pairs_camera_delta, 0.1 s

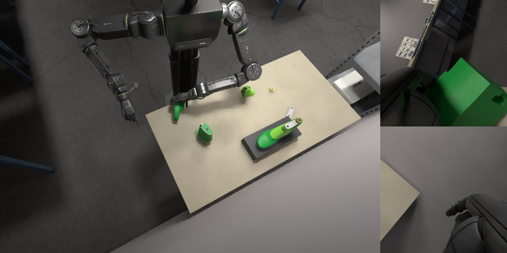R -275 -37 941, 12 63 76, 40 68 -62, 61, tips 13 -10 103, 13 89 104, 5 37 62, -8 34 56, -18 33 50. L -69 -145 1180, -28 57 77, 95 29 12, 81, tips 13 11 103, 18 -89 104, 3 -90 105, -11 -90 102, -23 -88 85. Base. Camera 1099, 3 -37 -93

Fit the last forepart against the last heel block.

R: position x=+0 y=+0 z=+0 grip=+1 thumb thumb_x=+0 thumb_y=+0 thumb_z=+0 index index_x=+0 index_y=+0 index_z=+0 middle middle_x=+0 middle_y=+0 middle_z=+1 ring ring_x=+0 ring_y=+0 ring_z=+0 little little_x=+0 little_y=+0 little_z=+0 | L: position x=+0 y=+0 z=+0 grip=-10 thumb thumb_x=+0 thumb_y=-13 thumb_z=+1 index index_x=+0 index_y=+8 index_z=+1 middle middle_x=+0 middle_y=+9 middle_z=+0 ring ring_x=+0 ring_y=+8 ring_z=+0 little little_x=+0 little_y=+6 little_z=+3 | base forward=+0 left=+0 turn_left=+0.0
